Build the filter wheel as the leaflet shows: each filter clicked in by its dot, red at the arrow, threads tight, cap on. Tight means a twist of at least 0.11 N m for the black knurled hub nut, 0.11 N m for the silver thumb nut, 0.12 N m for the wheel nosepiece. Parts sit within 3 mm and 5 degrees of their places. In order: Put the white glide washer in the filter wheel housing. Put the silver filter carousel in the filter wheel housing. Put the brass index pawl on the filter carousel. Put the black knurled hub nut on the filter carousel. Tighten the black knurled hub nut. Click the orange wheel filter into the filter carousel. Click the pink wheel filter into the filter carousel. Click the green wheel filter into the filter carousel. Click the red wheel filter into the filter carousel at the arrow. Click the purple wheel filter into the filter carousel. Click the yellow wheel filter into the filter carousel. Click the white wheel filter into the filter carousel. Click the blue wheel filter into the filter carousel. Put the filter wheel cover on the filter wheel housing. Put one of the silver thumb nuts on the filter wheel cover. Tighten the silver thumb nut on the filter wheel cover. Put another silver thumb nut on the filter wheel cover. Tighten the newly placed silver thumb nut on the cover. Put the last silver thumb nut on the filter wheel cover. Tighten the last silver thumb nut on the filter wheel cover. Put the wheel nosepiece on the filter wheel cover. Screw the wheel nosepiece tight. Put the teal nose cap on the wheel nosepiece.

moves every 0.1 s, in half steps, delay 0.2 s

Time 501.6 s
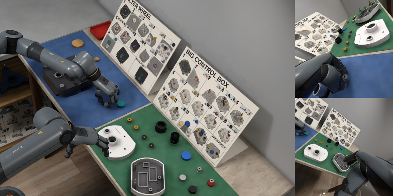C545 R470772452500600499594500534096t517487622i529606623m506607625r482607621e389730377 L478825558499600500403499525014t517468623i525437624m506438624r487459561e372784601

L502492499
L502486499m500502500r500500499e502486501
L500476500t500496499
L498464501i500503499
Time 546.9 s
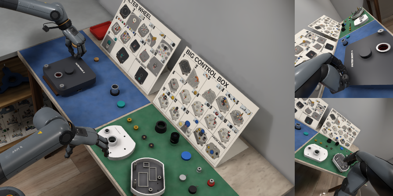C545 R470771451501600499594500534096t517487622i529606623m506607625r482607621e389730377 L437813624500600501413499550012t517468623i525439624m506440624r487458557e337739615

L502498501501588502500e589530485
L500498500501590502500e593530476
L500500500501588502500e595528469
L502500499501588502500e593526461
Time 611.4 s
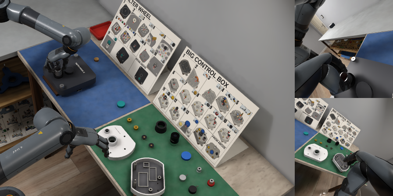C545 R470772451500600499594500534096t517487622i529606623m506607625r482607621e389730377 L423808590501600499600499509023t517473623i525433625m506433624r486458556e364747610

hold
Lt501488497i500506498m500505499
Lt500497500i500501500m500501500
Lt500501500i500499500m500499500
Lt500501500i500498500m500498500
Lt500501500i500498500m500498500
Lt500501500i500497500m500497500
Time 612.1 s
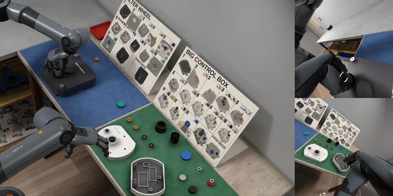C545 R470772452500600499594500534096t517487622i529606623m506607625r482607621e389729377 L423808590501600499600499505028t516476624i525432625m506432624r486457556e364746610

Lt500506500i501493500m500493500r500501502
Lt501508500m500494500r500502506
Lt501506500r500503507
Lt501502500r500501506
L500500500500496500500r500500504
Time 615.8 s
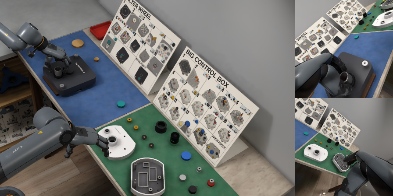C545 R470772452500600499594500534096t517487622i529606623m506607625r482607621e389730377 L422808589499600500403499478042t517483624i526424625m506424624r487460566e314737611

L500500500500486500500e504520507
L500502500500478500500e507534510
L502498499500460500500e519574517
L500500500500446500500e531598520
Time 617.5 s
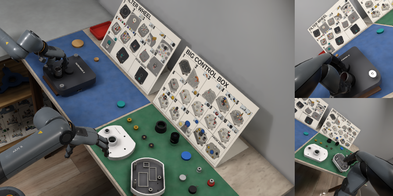C545 R470772452501600499594500534096t517487622i529606623m506607625r482607621e389730377 L422808589499600500424499434031t517477623i526429624m506429624r487460566e322758616

Lt500497500i500501500m500501500
Lt501489498i500505499m500503499r500500498
Lt501481495i499508497m500506497r500500497
L500500500500504500500t502481495i499509497m500508497r500500497
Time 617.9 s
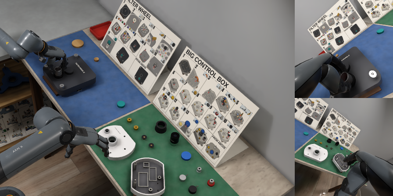C545 R470772452500600499594500534096t517487622i529606623m506607625r482607621e389730377 L422808589499600500424499434027t517476624i525432625m506433625r487460567e322758616

L501500502500514500500t502480495i499511497m500509497r500500497
L501500502500528500500r500500497
L501498502500548500500r500500497
L499500502500564500500t502480494r500500497
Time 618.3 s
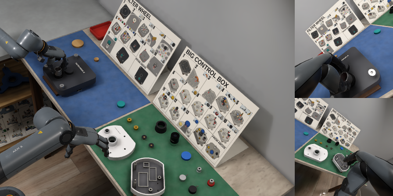C545 R470772452500600499594500534096t517487622i529606623m506607625r482607621e389730377 L422808589498600500420499440024t517474624i525433624m506434624r487460563e321757616

L498500501500578500500
L498500501498582501500r500499497
L499500502498582501500
L499502504499578498500
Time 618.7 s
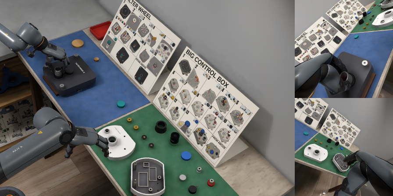C545 R470772451500600499594500534096t517487622i529606623m506607625r482607621e389730377 L422808589498600501401498487024t517473623i525433625m506434624r487460560e314742613

L501502502499578498500t501481495r500499499
L501500502500582500500
L501502502498588501500
L501502502498590501500
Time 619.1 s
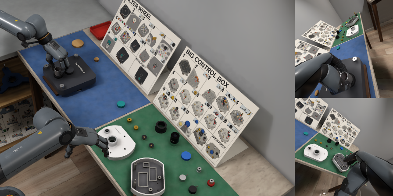C545 R470772451501600499594500534096t517487622i529606623m506607625r482607621e389730377 L422808590499600502410498544023t518473624i525433625m506434624r487458557e314741612

L500502500500594500500
L498502501501594502500
L498502501501594502500e587554500
L498502501501594502500
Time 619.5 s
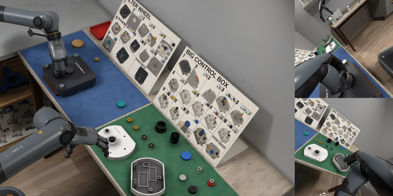C545 R470772452501600499594500534096t517487622i529606623m506607625r482607621e389730377 L422808590501600501457499590023t517473624i525433625m506434624r487458557e324759617

L499502498501592502500
L499502498501592502500e583514485
L499502498501592502500e575478487
L501502498502592501500e565456488
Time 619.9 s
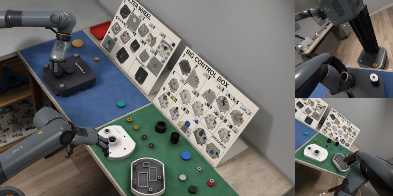C545 R470772452501600499594500534096t517487622i529606623m506607625r482607621e389730377 L422808590501600501525499597023t517473624i525433625m506434624r487458557e343769616

L501500498502592499500e557448488
L499500498500592500500e551430488
Re500504500 L499500498500586500500e540426487
L500502500502572499500e529436486
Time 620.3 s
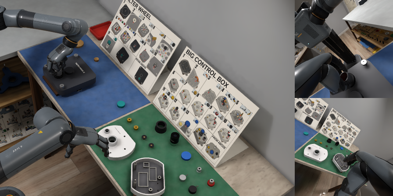C545 R470772452500600499594500534096t517487622i529606623m506607625r482607621e389729377 L423808590502600500581498558023t517473624i525433625m506434624r487458557e357762613

L499502498502556499500e520454488
L499502498500540500500e510474493
L500502500500524500500e505486496
hold
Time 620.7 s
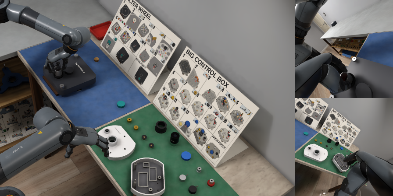C545 R470771451501600499594500534096t517487622i529606623m506607625r482607621e389730377 L423808589501600500599499512023t517473624i525433625m506434624r487458557e364749610

hold
L499502498500500500500
hold
Lt500491498i500505499m500504499
Lt499500500i500501500m500501500
Lt500501500i500499500m500499500
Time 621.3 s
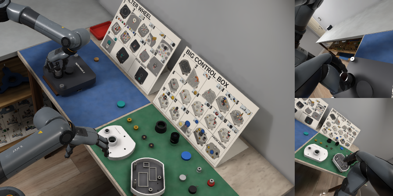C545 R470772452501600499594500534096t517487622i529606623m506607625r482607621e389729377 L423808589501600500600499505025t517475624i525433625m506434624r487458557e365747610

Lt500501500i500498500m500498500
L500502500t500501500i500498500m500497500
Lt500502500i500497500m500497500
Lt500508500i501493500m500492500r500501503
Lt500507500r500501505
Lt500504500r500502506
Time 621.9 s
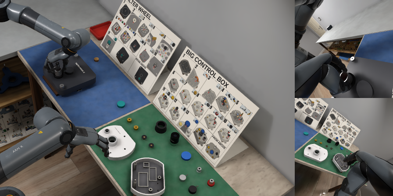C545 R470772452500600499594500534096t517487622i529606623m506607625r482607621e389729377 L423808589501600500600499505030t517477624i526430625m506431624r487458557e364747610

Lr500501506
hold
hold
L500498500500492500500r500500501
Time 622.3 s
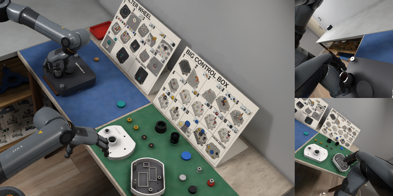C545 R470772452501600499594500534096t517487622i529606623m506607625r482607621e389729377 L423808589501600500600499505042t517483624i526424625m506424624r487460564e364747610

L500498500500480500500e498490499
L501500502500462500500e494490502
L500500500500442500500e487494506
L498500501500424500500e476494509
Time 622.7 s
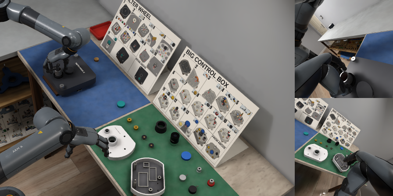C545 R470772452501600499594500534096t517487622i529606623m506607625r482607621e389730377 L423808589501600500599499512043t517483624i526424625m506424624r487460566e364746610

L497502503500410500500e462496513
L499498502500402500500e449492516
L498498501498398499500e439488519
L498498501498400499500e428484516
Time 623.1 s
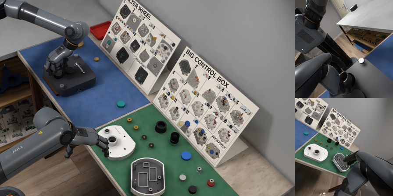C545 R470772452500600499594500534096t517487622i529606623m506607625r482607621e389730377 L423808590501600501579498561043t517483624i526424625m506424624r487460566e359745612

L498500501499400498500e420482512
L498500501500398500500e413480508
L498498499499398498500
L498498499499400498500
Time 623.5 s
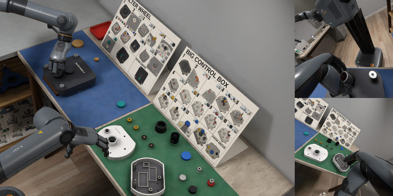C545 R470772452500600499594500534096t517487622i529606623m506607625r482607621e389730377 L422808590500600502515498599043t517483624i526424625m506424624r487460566e345742615

L500500500499400498500
L500500500499404498500
L499500498499414498500
L499500498499420498500
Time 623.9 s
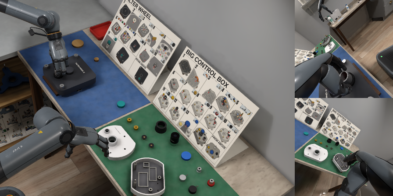C545 R470772452500600499594500534096t517487622i529606623m506607625r482607621e389729377 L422808590499600502443498582043t517483624i526424625m506424624r487460566e326737614

L499500498501426498500
L499500496501426498500
L498500494499434498500
L501500496499456498500
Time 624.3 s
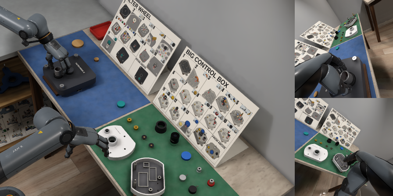C545 R470772452500600499594500534096t517487622i529606623m506607625r482607621e389729377 L422808590498600501406498533043t517483624i526424625m506424624r487460566e315735611

L501500498501476498500
L502500499502484499500
L500500500500486500500
L499500498500488500500
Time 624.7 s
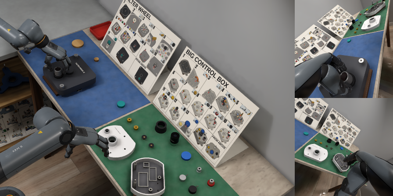C545 R470772452500600499594500534096t517487622i529606623m506607625r482607621e389729377 L422808589499600500400499498043t517483624i526424625m506424624r487460566e313735611

L498500499500488500500
L500500500500486500500
L501500502502486499500
L500500500500488500500
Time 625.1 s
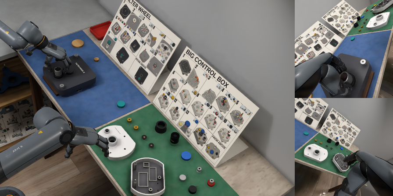C545 R470772452501600499594500534096t517487622i529606623m506607625r482607621e389729377 L422808589499600500401499488043t517483624i526424625m506424624r487460566e314736611

L500500500500488500500e501512504
L499500498500486500500e501518504
L498502499500486500500e502518506
L500498500500486500500e504516505
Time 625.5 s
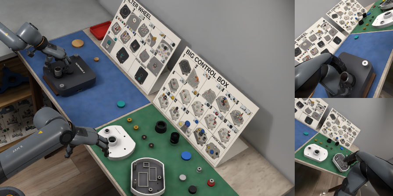C545 R470772452501600499594500534096t517487622i529606623m506607625r482607621e389730377 L422808589499600500402499478043t517483624i526424625m506424624r487460566e314737611

L500500500500486500500e504518505
L501500498500476500500e510546512
L499500498500454500500e520594521
L499500502500446500500e529610521
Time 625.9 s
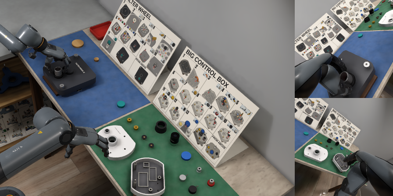C545 R470772452500600499594500534096t517487622i529606623m506607625r482607621e389730377 L422808589499600500405499468043t517483624i526424625m506424624r487460566e315741612

L501500502500456500500
L500500500502472501500
L499500498502488501500
hold
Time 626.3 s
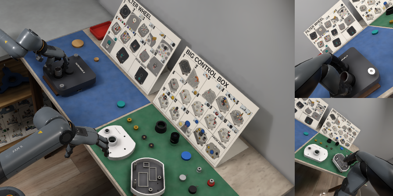C545 R470771452501600499594500534096t517487622i529606623m506607625r482607621e389730377 L422808589499600499421498439043t517483624i526424625m506424624r487460566e320759616

L500500500
hold
hold
Lt500497500i500503500m500502500
